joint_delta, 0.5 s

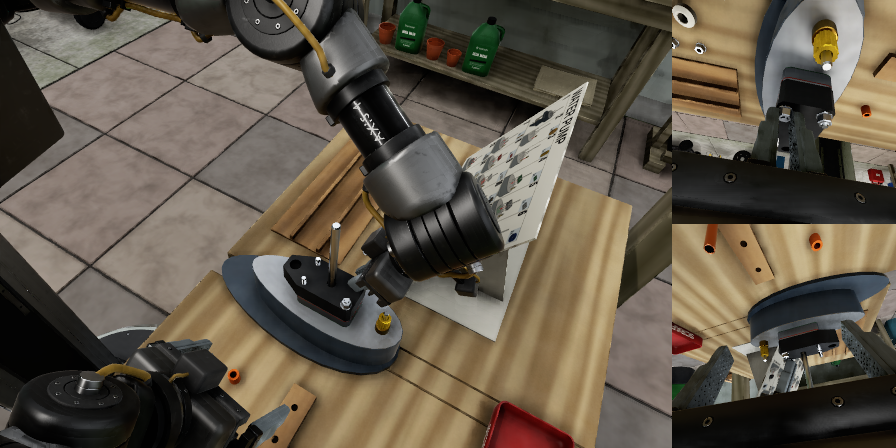R joints 87 27 -97 119 -48 -16 102, 469 -8 992, 17 56 -81, -96 29 0, 110. L joints 97 -2 -144 52 -75 56 -58, 552 199 946, -46 10 -88, -21 -98 0, 12. Torso joints 788. Base. Camera 602 -128 1468, -18 61 -77, 94 34 5

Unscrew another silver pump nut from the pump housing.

R497500499498502498496500 L488583596522516478718488 T502 B500500500
